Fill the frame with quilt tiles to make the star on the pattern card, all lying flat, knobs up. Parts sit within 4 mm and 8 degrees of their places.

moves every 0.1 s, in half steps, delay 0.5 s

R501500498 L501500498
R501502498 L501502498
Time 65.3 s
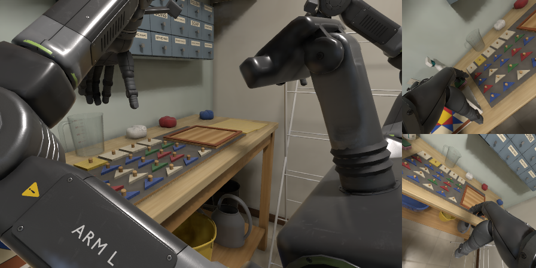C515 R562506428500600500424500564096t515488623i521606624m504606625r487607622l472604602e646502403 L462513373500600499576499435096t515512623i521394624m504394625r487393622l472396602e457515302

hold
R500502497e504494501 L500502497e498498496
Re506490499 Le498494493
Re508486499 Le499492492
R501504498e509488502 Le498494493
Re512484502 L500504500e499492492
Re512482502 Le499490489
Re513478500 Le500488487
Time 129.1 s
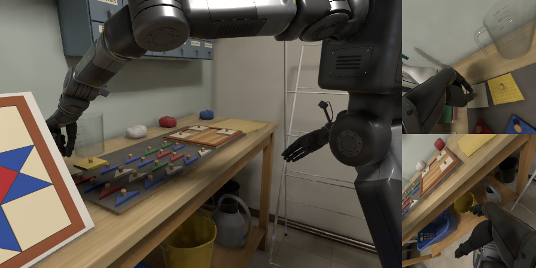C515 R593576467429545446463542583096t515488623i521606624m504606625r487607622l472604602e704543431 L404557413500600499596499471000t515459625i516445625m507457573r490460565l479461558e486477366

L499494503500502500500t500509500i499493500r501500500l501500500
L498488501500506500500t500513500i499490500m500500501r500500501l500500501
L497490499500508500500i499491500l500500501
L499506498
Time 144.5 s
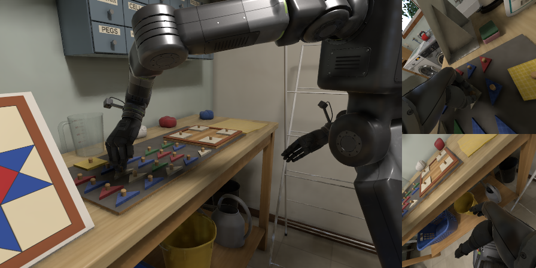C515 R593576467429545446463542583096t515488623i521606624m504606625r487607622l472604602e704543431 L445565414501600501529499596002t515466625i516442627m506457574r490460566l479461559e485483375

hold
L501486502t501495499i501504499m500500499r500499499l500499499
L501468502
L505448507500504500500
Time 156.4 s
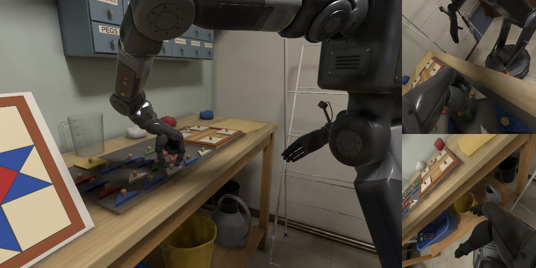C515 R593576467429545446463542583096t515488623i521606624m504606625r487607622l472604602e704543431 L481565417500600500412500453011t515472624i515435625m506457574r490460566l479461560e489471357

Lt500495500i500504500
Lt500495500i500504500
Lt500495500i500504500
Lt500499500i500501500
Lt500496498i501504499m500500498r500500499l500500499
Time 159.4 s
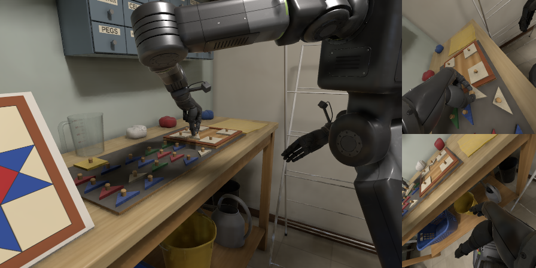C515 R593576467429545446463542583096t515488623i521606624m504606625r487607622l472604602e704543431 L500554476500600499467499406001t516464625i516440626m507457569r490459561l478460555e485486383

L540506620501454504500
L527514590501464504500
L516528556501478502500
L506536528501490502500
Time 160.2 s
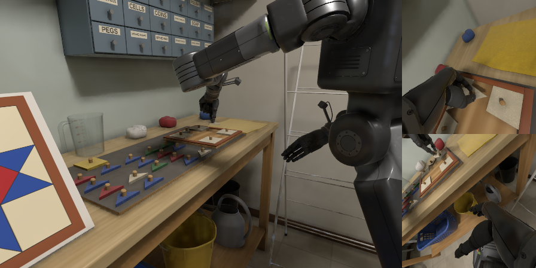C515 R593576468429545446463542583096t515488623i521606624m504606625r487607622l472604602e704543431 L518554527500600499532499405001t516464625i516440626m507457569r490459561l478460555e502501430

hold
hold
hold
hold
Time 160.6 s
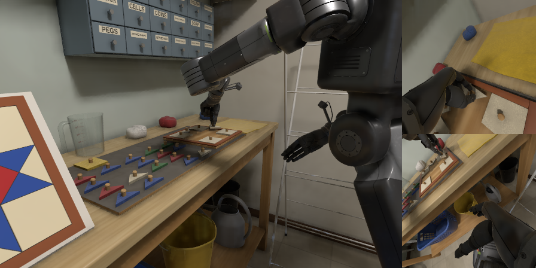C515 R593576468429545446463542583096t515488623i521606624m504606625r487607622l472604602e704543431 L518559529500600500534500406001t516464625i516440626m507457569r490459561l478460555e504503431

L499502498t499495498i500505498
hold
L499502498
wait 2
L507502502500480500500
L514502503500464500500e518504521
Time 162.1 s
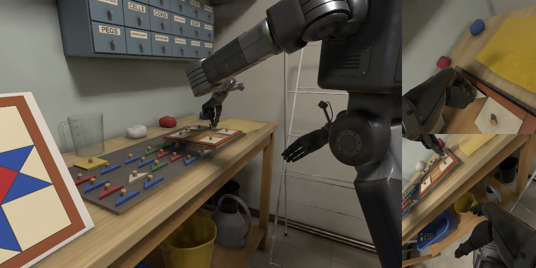C515 R593576468429544446463542583096t515488623i521606624m504606625r487607622l472604602e704542431 L520560529500600500550500413000t515464624i516440625m507457569r490459561l478460555e506504433

L503508503
L503508501t500497499i500504499
Lt500499500i500501500
Lt499500500i500499500
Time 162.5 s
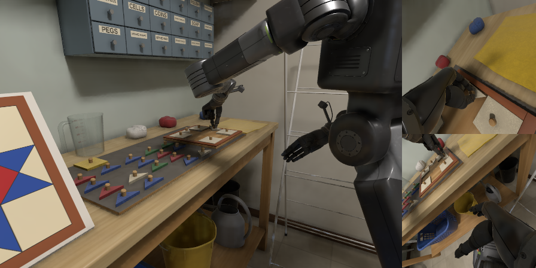C515 R593576468429545446463542583096t515488623i521606624m504606625r487607622l472604602e704542431 L520562529500600500550500413000t515463624i516440625m507457569r490459561l478460555e507505433

Lt500502500i500498500
Lt500508500i500494500m500500502r500500502l500500501
Lt500508500l500501503
Li499498500m500501503r500500502l501502503
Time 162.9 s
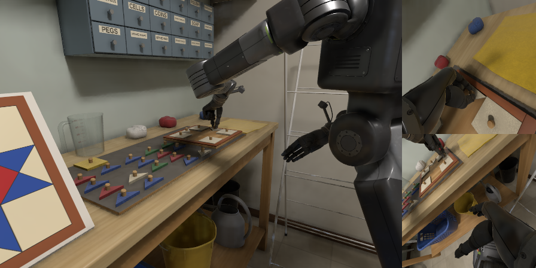C515 R593576468429544446463542583096t515488623i521606624m504606625r487607622l472604602e704542431 L520563530500600499550500413001t516464624i515439625m507457569r490459561l478460555e507505434

Li499500500m500500502r500500502l501501503
Lm500500502r500500502
Lm500500502r500500502
Lm499499502
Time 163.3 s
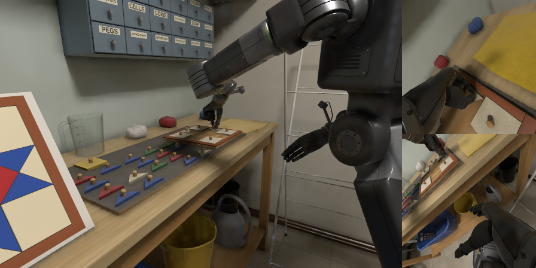C515 R593576468429544446463542583096t515488623i521606624m504606625r487607622l472604602e704542431 L520563530500600499550500413006t516467624i516436625m507457570r490459562l478460556e507505434

L500500500
hold
L500498500
L500496500
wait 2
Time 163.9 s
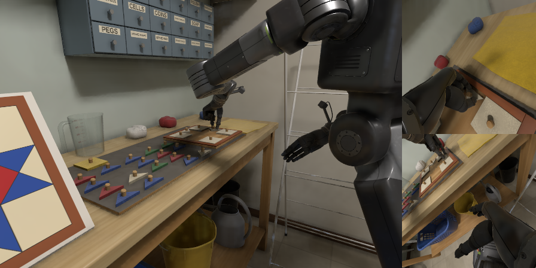C515 R593576468429544446463542583096t515488623i521606624m504606625r487607622l472604602e704542431 L520563530500600499550500413010t515471624i515435625m506457574r490459565l479461559e507505434

hold
L500492500
L502480499r500500501
L499466498
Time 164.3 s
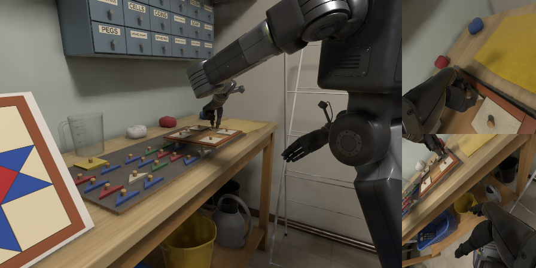C515 R593576468429544446463542583096t515488623i521606624m504606625r487607622l472604602e704542431 L520562530500600500550500413011t515471624i515435625m506456574r490459565l479461559e507505434

L497460497
L494470496
L492490495
L492504496
L493512498
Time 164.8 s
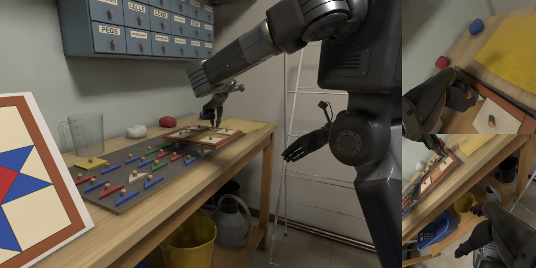C515 R593576468429544446463542583096t515488623i521606624m504606625r487607622l472604602e704542431 L520560530500600499550500413011t515471624i515435625m506456574r490460566l479461559e506504434

L496514500
L497512499
hold
hold
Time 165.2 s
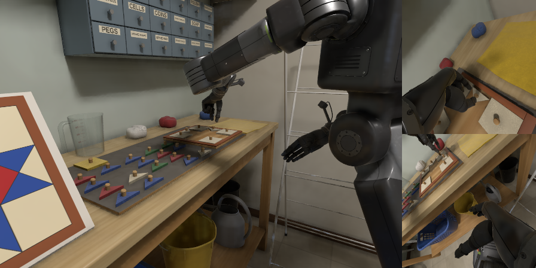C515 R593576468429544446463542583096t515488623i521606624m504606625r487607622l472604602e704542431 L519555529500600500550500413011t515471624i515435625m506456574r490460566l479461559e505502433

hold
L503512501
L503522501
L503528501
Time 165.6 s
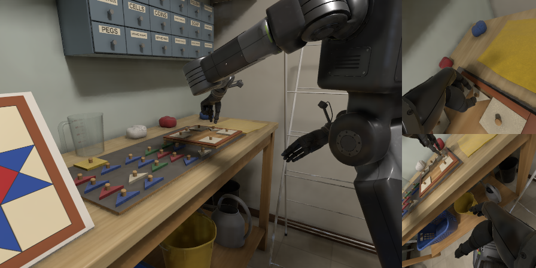C515 R593576468429545446463542583096t515488623i521606624m504606625r487607622l472604602e704542431 L518557529500600500550500413011t515471624i515435625m506456574r490460566l479461559e505503433

L500524500
L500518500
L499512498
hold
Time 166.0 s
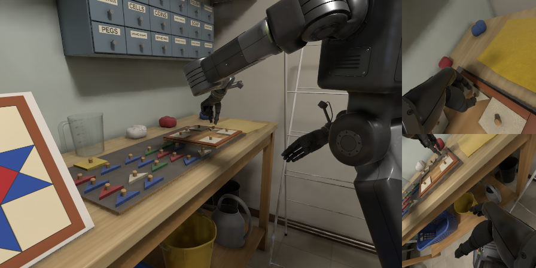C515 R593576468429545446463542583096t515488623i521606624m504606625r487607622l472604602e704542431 L518559529500600499550500413011t515471624i515435625m506456574r490460566l479461559e506504433

hold
hold
Lt500495500i501504500
hold
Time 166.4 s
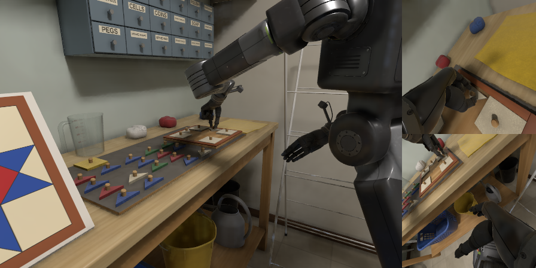C515 R593576468429545446463542583096t515488623i521606624m504606625r487607622l472604602e704542431 L518562529500600499550500413011t515471624i515435625m506456574r490460566l479461559e507505433

Lt499495500i500504500
Lt500496500i500504500
Lt500496500i500504500
Lt500499500i500501500
L500502500t500496499i500504499m500500499r500500499l500500499
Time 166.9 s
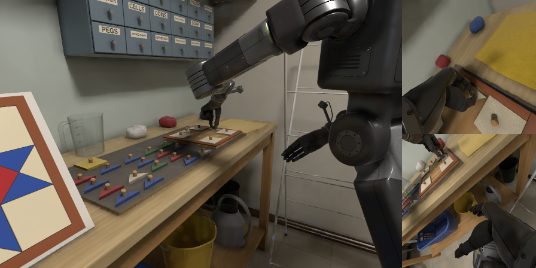C515 R593576468429544446463542583096t515488623i521606624m504606625r487607622l472604602e704542431 L518563529500600499550500413006t515468624i516438625m506456574r490460566l479461559e507505433

Lt500496498m500500497r500500497l500500498
Lt501494498i501505498l500500497
Li501505499m500500497r500500497
Lm500500497r500500497l500499498
Lt500495499r500499498
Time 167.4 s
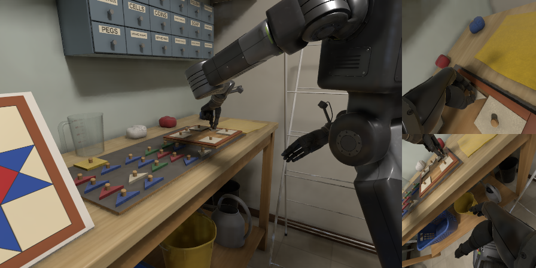C515 R593576468429544446463542583096t515488623i521606624m504606625r487607622l472604602e704542431 L518563529500600500550500413002t515465625i516440626m506456574r490460566l479461559e507505433

hold
hold
L503502501
L503502503500498500500
L507502506
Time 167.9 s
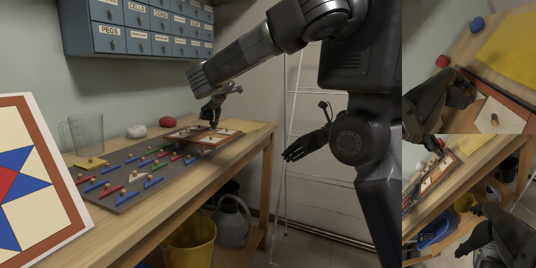C515 R593576468429544446463542583096t515488623i521606624m504606625r487607622l472604602e704542431 L518563529500600500550500413002t515465624i516441626m506456569r490459561l478460555e507505433

L507502506500498500500
L507502506e503494509
hold
L503502503
Lt501496499i500503499m500500499
Lt500499500i500501500
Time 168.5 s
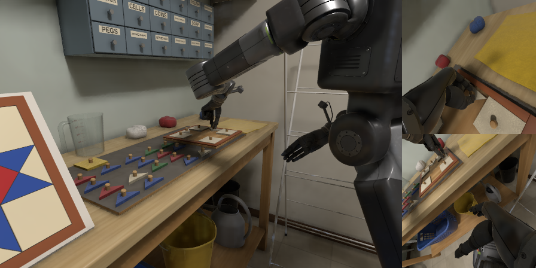C515 R593576468429545446463542583096t515488623i521606624m504606625r487607622l472604602e704542431 L519563530500600499550500414002t515465624i516441626m506456569r490459561l478460555e508506434

Lt500501500i500499500m500500501
Lt500501500i500499500m500500501
Lt500502500i500498500
Lt500502500i500497500
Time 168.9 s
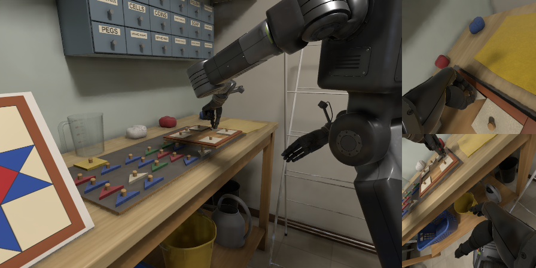C515 R593576468429545446463542583096t515488623i521606624m504606625r487607622l472604602e704542431 L520563531500600499551500414002t515465624i516441626m506456569r490459561l478460555e508505435

Lt500505500i499495500r500500501l500500501
Lm500500502r500500502l500500502
Ll501501503
Lt501501500m500500502r500500502l501501503
Lm500500502r500500502
hold
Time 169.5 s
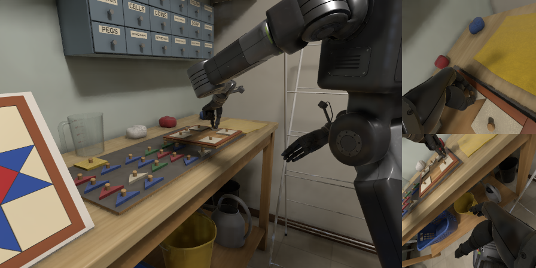C515 R593576468429544446463542583096t515488623i521606624m504606625r487607622l472604602e704542431 L520563531500600499551500414007t514469625i516437626m506456570r490459561l478460556e508505435

Lr500501501
Lm500501501r500501501
hold
Lr500500501
L502498499
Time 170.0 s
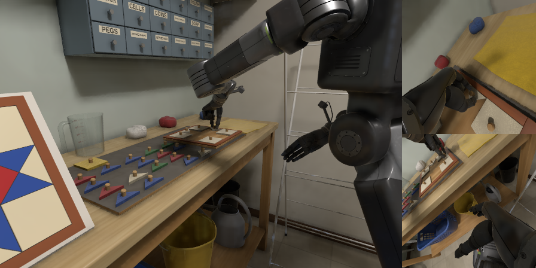C515 R593576468429544446463542583096t515488623i521606624m504606625r487607622l472604602e704542431 L520563531500600499551500414011t515472625i515435626m506457574r490460566l479461559e508505435

hold
L500496500
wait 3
L499492498
L499482498500498500500
L496470495500496500500
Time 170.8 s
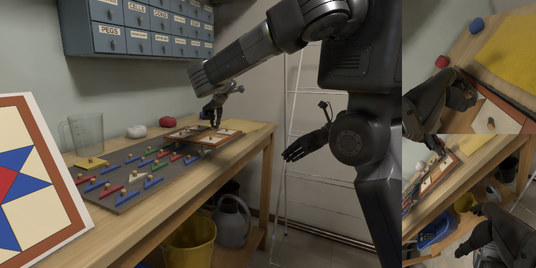C515 R593576468429544446463542583096t515488623i521606624m504606625r487607622l472604602e704542431 L520562531500600499551500414011t515472625i515435626m506457574r490460566l479461559e508505435

L491466486500492500500
L469472462500480500500
L447488438500468500500
L427498412498454501500e458498439
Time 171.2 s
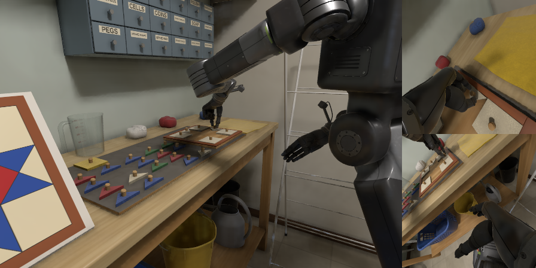C515 R593576468429544446463542583096t515488623i521606624m504606625r487607622l472604602e704542431 L520560531500600500551500414011t515472625i515435626m506457574r490460566l479461559e507504435

L416502394498446501500e457498429
L412502388500440500500e459496423
L414504389499440498500e464494426
L412502389499440498500
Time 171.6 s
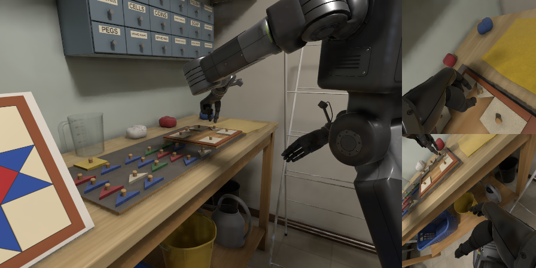C515 R593576468429544446463542583096t515488623i521606624m504606625r487607622l472604602e704542431 L514555524500600500562500421011t515472625i515435626m506457574r490460566l479461559e503503430

L412500389498440501500
L412502389498440501500
L412504388498440501500
L412506388497440499500e480476435
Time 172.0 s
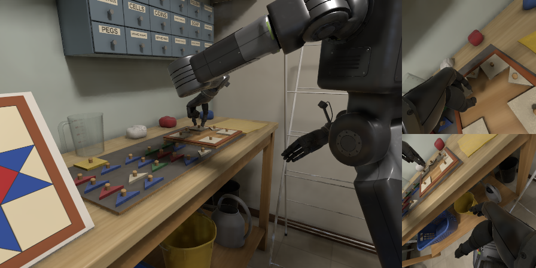C515 R593576468429544446463542583096t515488623i521606624m504606625r487607622l472604602e704543431 L497555502500600500588500452011t515472625i515435626m506457574r490460566l479461559e494502414

L412504388497440499500
L412502389498440501500
L412500389498440501500
L413502391500440500500
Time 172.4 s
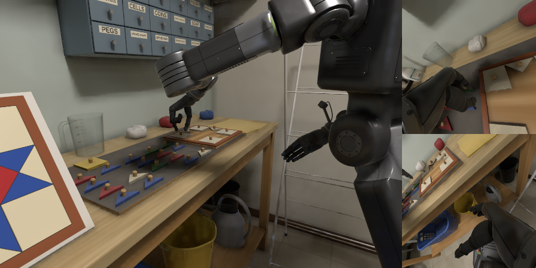C515 R593576468429545446463542583096t515488623i521606624m504606625r487607622l472604602e704543431 L479555480500600500600500492011t515472625i515435626m506457574r490460566l479461559e490500399

L411504392500440500500
L414504395498442501500
L414500395498442501500
L422500403500448500500
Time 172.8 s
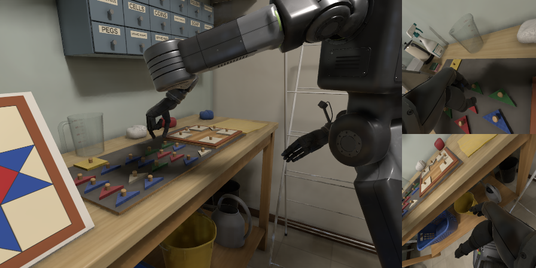C515 R593576467429545446463542583096t515488623i521606624m504606625r487607622l472604602e704543431 L461555457501600500594499534011t515472625i515435626m506457574r490460566l479461559e487495387

L433502416500456500500e497482486
L456512444498470501500
L476520470498484501500
L494524489
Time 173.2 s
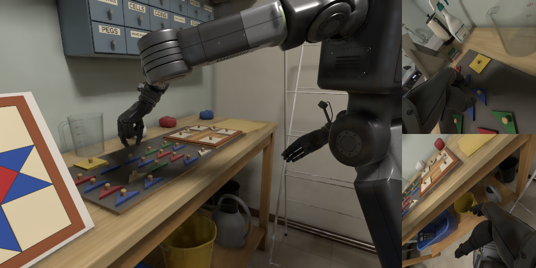C515 R593576467429545446463542583096t515488623i521606624m504606625r487607622l472604602e704543431 L443555435501600500572499570011t515472625i515435626m506457574r490460566l479461559e486491379

L499518498
hold
hold
hold
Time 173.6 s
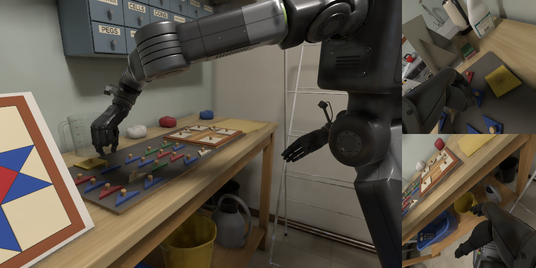C515 R593576467429545446463542583096t515488623i521606624m504606625r487607622l472604602e704543431 L432557422501600500554499584011t515472625i515435626m506457574r490460566l479461559e486490378

L503500501500498500500
L503502501
L503510501
L502520499
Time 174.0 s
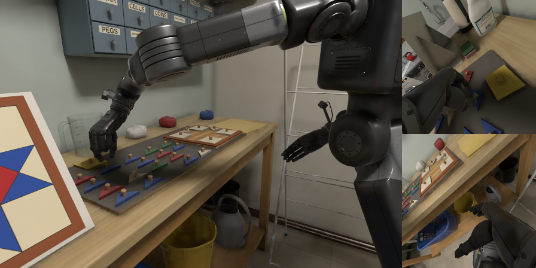C515 R593576467429545446463542583096t515488623i521606624m504606625r487607622l472604602e704543431 L432560421501600500553499585011t515472625i515435626m506457574r490460566l479461559e486491378

L502526499
L502526499
L502520499
hold
L501504502
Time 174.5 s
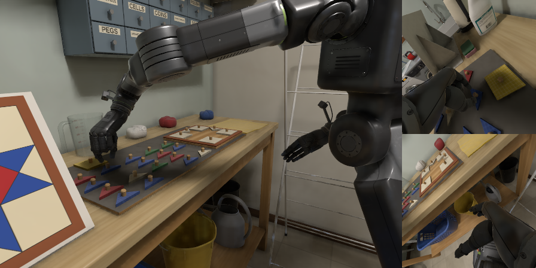C515 R593576467429545446463542583096t515488623i521606624m504606625r487607622l472604602e704543431 L432562421501600500553499585011t515472625i515435626m506457574r490460566l479461559e486491379

hold
Lt500494500i501507500
hold
Lt500494500i501508500
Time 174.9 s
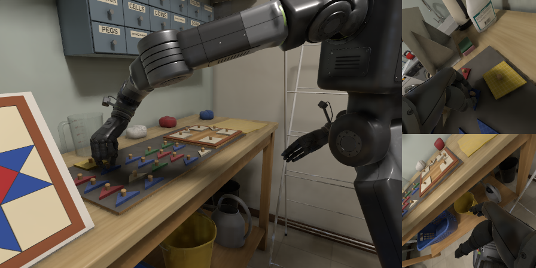C515 R593576467429545446463542583096t515488623i521606624m504606625r487607622l472604602e704543431 L432565421501600500553499585011t515472625i515435626m506457574r490460566l479461559e487493379

Lt500494500i501507500
Lt500498499i500504499
Lt500495498i500506497m500500499r500500498l500500499
Lm500500497r500500497l500500498
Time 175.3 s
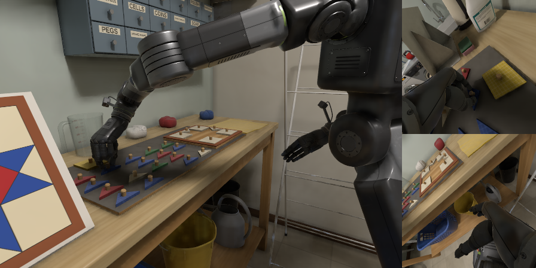C515 R593576467429545446463542583096t515488623i521606624m504606625r487607622l472604602e704543431 L432566421501600500553499585005t515468625i516440626m506457574r490460566l479461559e487493380

Lt500492498i501507498r500500497l500500497
Lm500500497r500500497
hold
Lm500500498r500499498l500499499
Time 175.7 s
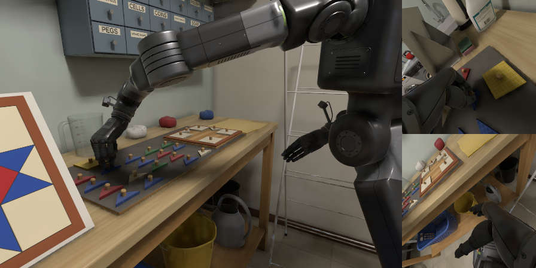C515 R593576467429545446463542583096t515488623i521606624m504606625r487607622l472604602e704543431 L432566421501600500553499585001t515466625i516443626m506457574r490460566l479461559e487493380

hold
hold
hold
L503500503
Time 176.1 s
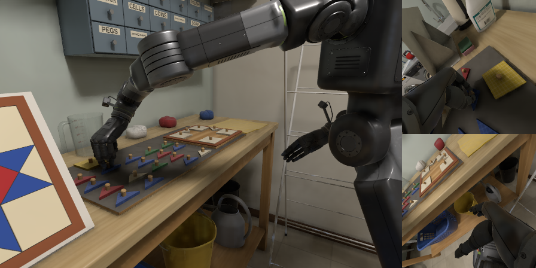C515 R593576467429545446463542583096t515488623i521606624m504606625r487607622l472604602e704543431 L432566421501600500553499585001t515465625i516443626m506456570r490460561l478461556e487493380

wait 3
L500486500
L501470502500502500500
L505448507500504500500
L512438515500510500500
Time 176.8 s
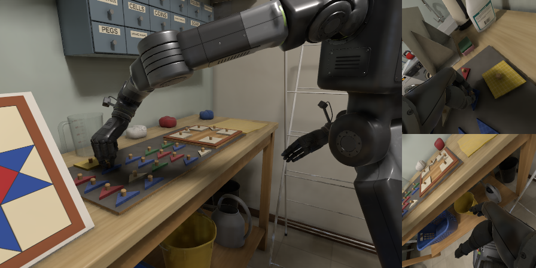C515 R593576467429545446463542583096t515488623i521606624m504606625r487607622l472604602e704543431 L433565421501600500553499585001t515465625i516443626m506456569r490459561l478460555e487493380

L528452536500530500500
L547476559500552500500
L565494585500572500500
L575500600500584500500
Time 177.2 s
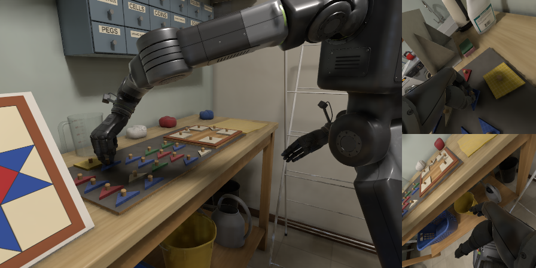C515 R593576467429545446463542583096t515488623i521606624m504606625r487607622l472604602e704543431 L433560422501600500554499584001t515465625i516443626m506456569r490459561l478460555e486491378

L582502608500590500500
L582502608500590500500
L582502608500592500500t502493498m500500499l501500499e499504515
L580502607502592499500
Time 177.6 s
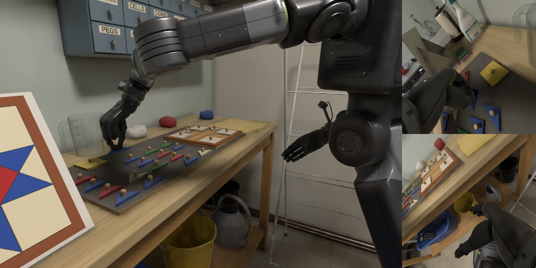C515 R593576467429545446463542583096t515488623i521606624m504606625r487607622l472604602e704543431 L441553433501600500578499562001t515465625i516443626m506456569r490459561l478460555e486488375

L584502607502592499500
L586504607502590499500
L582502608502590499500
L580502613502592499500
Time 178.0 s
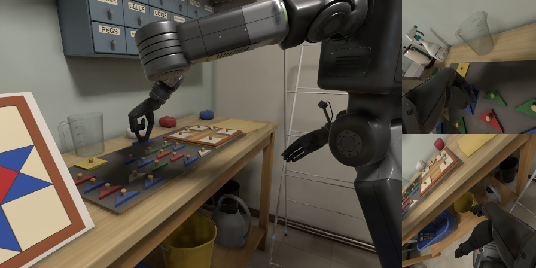C515 R593576467429545446463542583096t515488623i521606624m504606625r487607622l472604602e704543431 L458553454500600499600500503001t515465625i516443626m506456569r490459561l478460555e486490378

L578502614502594499500
L579502611500592500500t500494499e507510570
L581498609502590499500
L581496609501590497500
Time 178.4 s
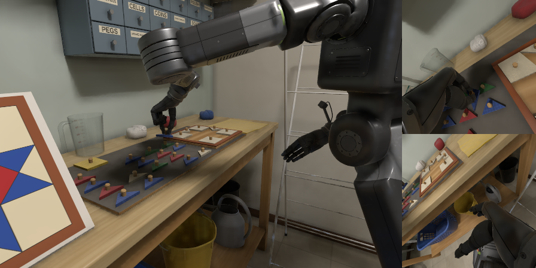C515 R593576467429545446463542583096t515488623i521606624m504606625r487607622l472604602e704543431 L475553476500600499582499442001t516465625i516443626m506456568r490459561l479460555e486493384

L578498608501590497500
L575498607502588499500
L568500598502580499500
L562504586502570499500
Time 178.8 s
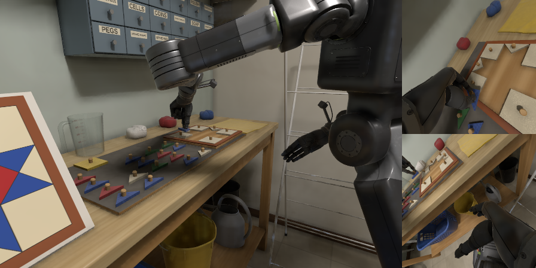C515 R593576468429545446463542583096t515488623i521606624m504606625r487607622l472604602e704543431 L491553498499600499529499404001t516466625i516443626m506456568r490459561l479460555e488496398

L543518559502548499500
L524532532502526499500
L508534510501510502500
L501526502501504502500
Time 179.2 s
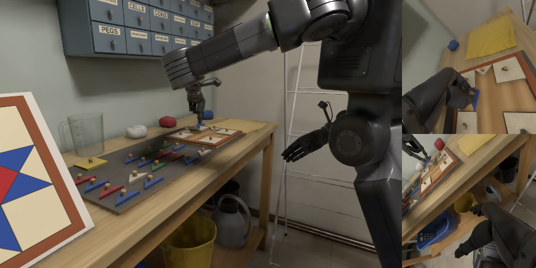C515 R593576468429545446463542583096t515488623i521606624m504606625r487607622l472604602e704543431 L506553520499600499469499405001t516466625i516443626m506456568r490459561l479460555e495498421

L499514498
hold
hold
hold
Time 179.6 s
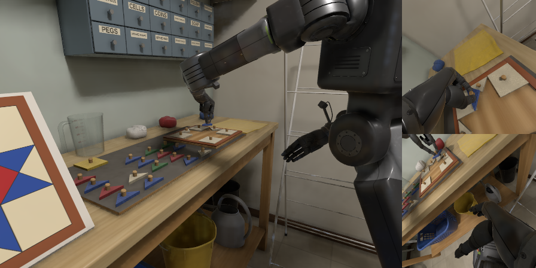C515 R593576468429544446463542583096t515488623i521606624m504606625r487607622l472604602e704543431 L512558528500600500447499415001t516466625i516443626m506456568r490459561l479460555e504500434

hold
hold
L499502498
Lt499493498
hold
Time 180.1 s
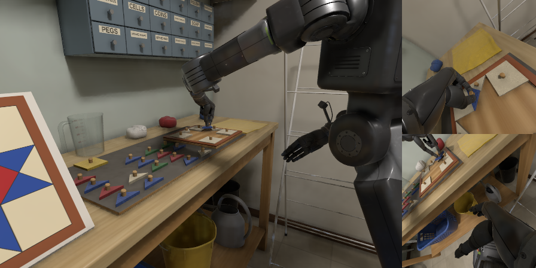C515 R593576468429545446463542583096t515488623i521606624m504606625r487607622l472604602e704543431 L512559528499600500447499415001t516466625i516443626m506456568r490459561l479460555e505501434

hold
L500504500500504500500
L498508501500510500500
L498512501
L500514500
L500512500
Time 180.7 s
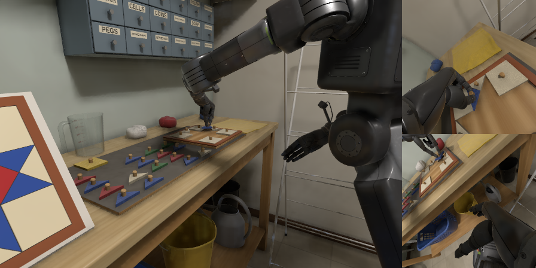C515 R593576468429545446463542583096t515488623i521606624m504606625r487607622l472604602e704543431 L512559528499600500447499415001t515465625i516443626m506456568r490459561l479460555e504501433

L501510502
L500506506
L501504508
L501502508
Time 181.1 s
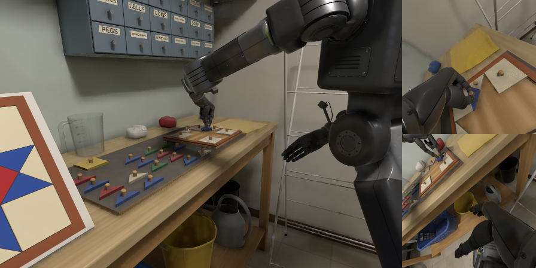C515 R593576468429545446463542583096t515488623i521606624m504606625r487607622l472604602e704543431 L511561528499600500443499418001t514465625i516443626m506456568r490459561l479460555e506502435

L501504504t501495499i501505499
L501504502t500498500i500502500
Lt500501500i500499500
Lt500501500
